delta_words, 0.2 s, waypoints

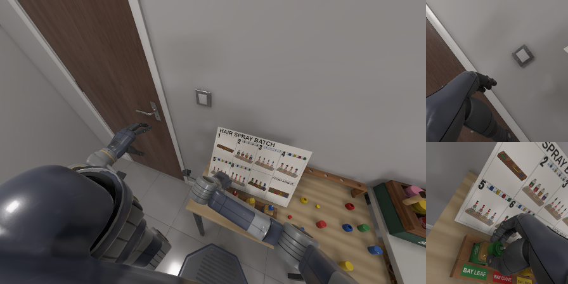R 24 629 284, 1 100 -1, 56 0 83, 23, tips 16 28 124, 24 64 125, 5 68 126, -10 43 56, -22 42 51. L -285 439 403, 27 71 66, -27 71 -65, 96, tips 15 12 123, 21 -106 124, 4 -106 125, -13 -107 122, -28 -104 102. Base. Camera 731, 0 74 67, 100 0 0

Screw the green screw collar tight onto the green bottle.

R right 2 near 1 ccw 19 open 5t499498500i500503500m500503500r500500499l500500500 L right 1 up 1 near 1 tipaway 0 B500500500
